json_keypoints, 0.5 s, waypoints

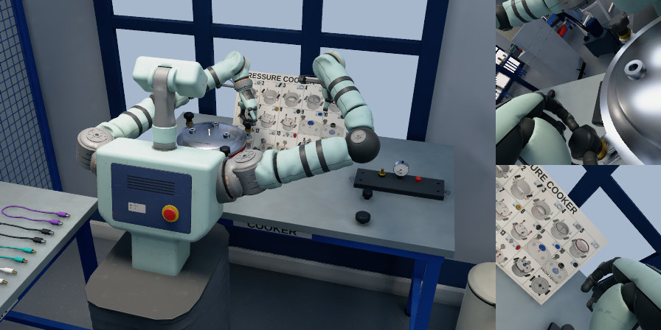R 473 -378 1141, 0 0 -100, 100 -5 0, 28, tips 13 11 90, 13 67 91, 5 36 62. L 509 -109 1031, 0 0 -100, 67 74 0, 19, tips 16 -17 92, 14 -59 92, 6 -38 52. Base. Camera -1154 -606 1924, 82 25 -52, 28 -96 -1
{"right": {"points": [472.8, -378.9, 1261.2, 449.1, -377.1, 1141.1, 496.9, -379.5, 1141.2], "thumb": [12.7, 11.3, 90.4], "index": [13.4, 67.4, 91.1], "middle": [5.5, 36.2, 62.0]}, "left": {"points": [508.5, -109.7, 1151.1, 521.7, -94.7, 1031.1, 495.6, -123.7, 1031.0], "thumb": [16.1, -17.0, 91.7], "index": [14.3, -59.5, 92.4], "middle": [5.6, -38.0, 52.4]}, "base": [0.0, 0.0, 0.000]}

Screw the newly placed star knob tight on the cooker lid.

{"right": {"points": [473.0, -378.9, 1261.1, 449.4, -377.2, 1141.0, 497.0, -379.5, 1141.1], "thumb": [12.8, 11.3, 90.3], "index": [13.4, 67.2, 91.1], "middle": [5.5, 36.2, 62.2]}, "left": {"points": [508.2, -109.2, 1150.6, 523.8, -92.0, 1030.6, 492.9, -125.7, 1030.5], "thumb": [15.7, -11.9, 91.8], "index": [13.6, -64.3, 92.7], "middle": [5.6, -38.0, 52.3]}, "base": [0.1, 0.0, 0.000]}
